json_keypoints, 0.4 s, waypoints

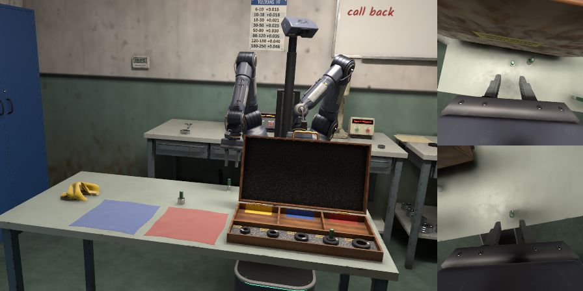R 397 -243 130, 16 -2 -99, -11 -99 0, 40. L 441 65 194, 45 4 -89, 7 -100 0, 40. Base. Camera 2044 -1 636, -95 -18 -24, -19 98 3
{"right": {"points": [377.6, -240.9, 248.6, 400.0, -213.4, 130.1, 393.6, -272.7, 130.1]}, "left": {"points": [386.8, 60.5, 301.1, 443.7, 35.4, 194.2, 439.2, 94.9, 194.4]}, "base": [0.0, 0.0, 0.000]}

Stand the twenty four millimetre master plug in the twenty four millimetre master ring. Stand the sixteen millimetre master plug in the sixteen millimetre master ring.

{"right": {"points": [377.0, -243.1, 219.4, 397.9, -214.8, 100.8, 393.4, -274.3, 100.9]}, "left": {"points": [439.6, -26.1, 192.7, 507.7, -49.1, 92.0, 501.6, 10.2, 92.0]}}
